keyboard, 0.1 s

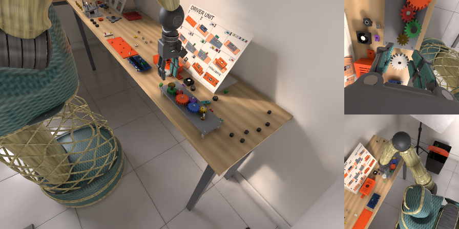R 13 455 642, -1 100 1, -87 0 -49, 47. Base. Camera 568, 5 75 66, 100 -7 0

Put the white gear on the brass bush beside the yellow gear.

> d14 r2 s20 x10
